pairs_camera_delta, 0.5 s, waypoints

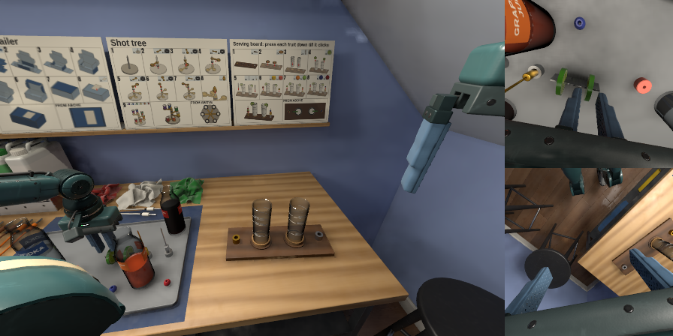R 225 24 176, 0 88 48, -90 -21 38, 110. L -405 218 518, 0 88 48, -98 9 -15, 21. Base. Head 26 29. Camera 512, 0 -88 -48

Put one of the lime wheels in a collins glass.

R: position x=+0 y=+0 z=+0 | L: position x=+0 y=+19 z=+10
